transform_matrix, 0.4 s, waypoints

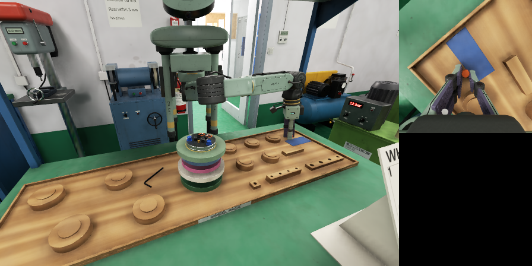R 473 433 30, 5 13 -99, 94 -34 0, 14. Base. Camera 1175 -23 418, -89 6 -45, 7 100 -1
matrix: 0.334 0.942 0.045 0.473 0.932 -0.337 0.132 0.433 0.139 -0.002 -0.990 0.030; gripper: 0.014
base: 0.000 0.000 0.000

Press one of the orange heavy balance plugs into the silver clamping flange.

matrix: 0.334 0.941 0.046 0.474 0.932 -0.337 0.132 0.433 0.140 -0.001 -0.990 0.033; gripper: 0.000
